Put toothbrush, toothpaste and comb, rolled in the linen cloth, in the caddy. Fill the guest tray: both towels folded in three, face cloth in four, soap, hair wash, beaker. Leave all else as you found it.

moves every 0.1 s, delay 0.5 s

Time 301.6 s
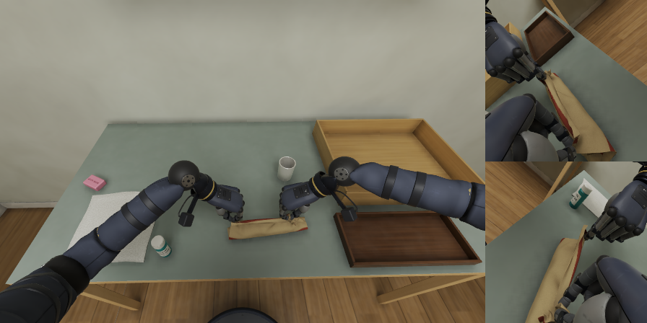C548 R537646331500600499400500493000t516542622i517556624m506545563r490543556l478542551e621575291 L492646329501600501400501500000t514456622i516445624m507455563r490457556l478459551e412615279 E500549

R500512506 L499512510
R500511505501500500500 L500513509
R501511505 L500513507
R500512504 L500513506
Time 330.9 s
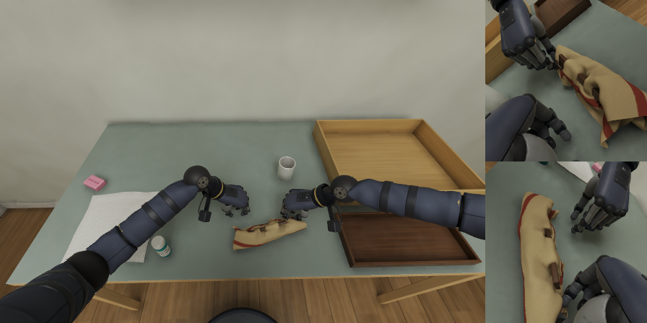C548 R542661337500600500404500527002t516535623i516559624m506543570r490540562l479539556e621577290 L496661339500600500401500488014t515474624i515433625m506457574r490460566l478461560e419617281 E500549

Rt500496501m500498504r500500502 Lt501490498i501510498m500500497r500499498l501499498
Rm500499503r500500502l500500502 Lt502483495i503516495r500500497l501499497
Rt500501500i500499500m500502503r500500503l500500503 Lt500503501i500496501m500500499r500500499l501500499
Rt500505499i500496499 Lt499505502i499495502m500500502r500500501l500500501
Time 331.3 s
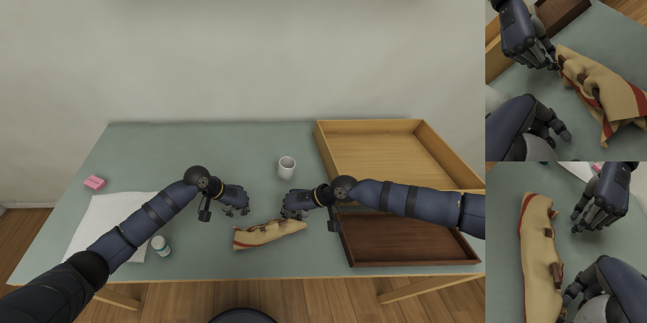C548 R542661337500600500404500527005t515533623i516561624m507544568r490541561l479540555e621577290 L496661339500600500401500488010t515471624i515435625m506457574r490460566l478461560e419617281 E500549

Rt501509498i501492498m500501499r500500499l501500499 Lt499509503i498491503m500500503r500500502l500500502
Rt501511497i502490497m500500497r500500497 Lt500500501i499500500m500500501
Rl501501497 Lt500500501i500499501m500500501
Rt501511496i502490496m500500497r500500497l501500497 Lt500497500i500501500
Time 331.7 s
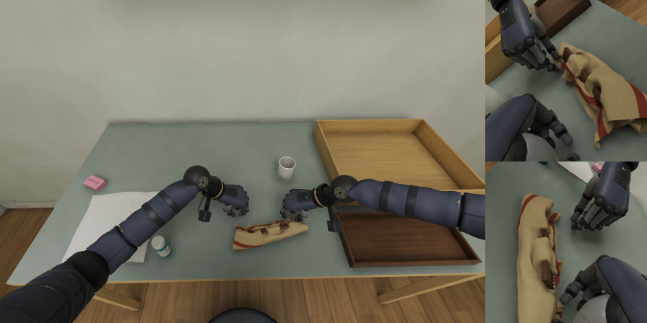C548 R542661337500600500404500527010t515529624i515565625m507542572r490540564l478539558e621577290 L496661339500600500401500488000t516460621i517446622m506457572r490460564l479461558e419617281 E500549

Rt501511496i502489496m500500497r500500497l500500498 Lt500499500i500499500
Rm500500497l500500498 Lt500498500i500501500
Rt501511496m500500497r500500497l500500498 Lt501492498i501507498m500500499r500500499l500500499
Rt501512496i501489496m500500497l500501498 Lt501485495i502514496m500500497r500500497l500500497
